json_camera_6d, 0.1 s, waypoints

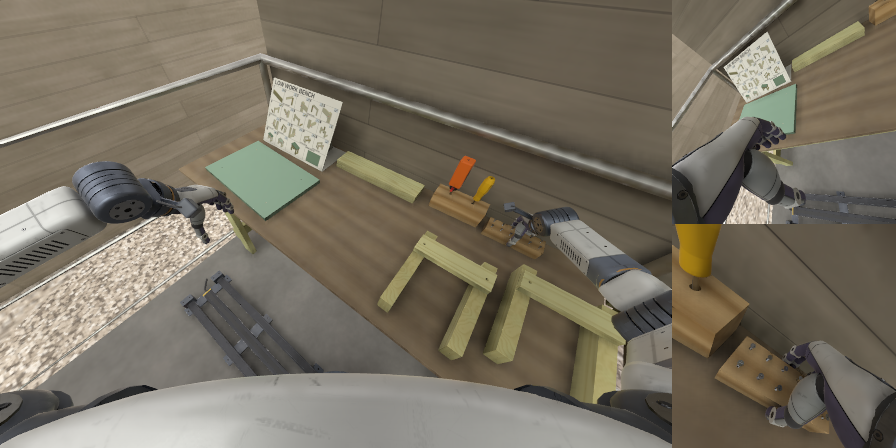R 629 42 802, 0 62 79, 62 -62 48, 59, tips 14 8 124, 24 82 125, 6 83 126, -10 43 56, -22 42 51. L -291 -2 553, 0 62 79, -26 76 -60, 82, tips 15 2 125, 21 -95 126, 4 -95 126, -12 -95 122, -28 -94 107. Base. Head 0 52. Camera 684, 0 -62 -79
{"right": {"position": [0.629, 0.042, 0.802], "rotation": [-0.787, -0.483, 0.383, 0.616, -0.622, 0.483], "gripper": 0.059, "thumb": [0.014, 0.008, 0.124], "index": [0.024, 0.082, 0.125], "middle": [0.006, 0.083, 0.126], "ring": [-0.010, 0.043, 0.056], "little": [-0.022, 0.042, 0.051]}, "left": {"position": [-0.291, -0.002, 0.553], "rotation": [0.966, 0.202, -0.164, -0.260, 0.759, -0.597], "gripper": 0.082, "thumb": [0.015, 0.002, 0.125], "index": [0.021, -0.095, 0.126], "middle": [0.004, -0.095, 0.126], "ring": [-0.012, -0.095, 0.122], "little": [-0.028, -0.094, 0.107]}, "base": [0.000, 0.000, 0.000], "head": [-0.001, 0.907]}

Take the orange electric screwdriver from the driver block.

{"right": {"position": [0.629, 0.042, 0.802], "rotation": [-0.787, -0.483, 0.383, 0.616, -0.622, 0.483], "gripper": 0.073, "thumb": [0.014, 0.000, 0.124], "index": [0.024, 0.091, 0.125], "middle": [0.006, 0.092, 0.126], "ring": [-0.010, 0.042, 0.058], "little": [-0.022, 0.040, 0.054]}, "left": {"position": [-0.291, -0.002, 0.553], "rotation": [0.966, 0.205, -0.160, -0.260, 0.757, -0.599], "gripper": 0.082, "thumb": [0.015, 0.002, 0.125], "index": [0.021, -0.095, 0.126], "middle": [0.004, -0.095, 0.126], "ring": [-0.012, -0.096, 0.122], "little": [-0.028, -0.096, 0.106]}, "base": [0.000, 0.000, -0.001], "head": [-0.003, 0.907]}
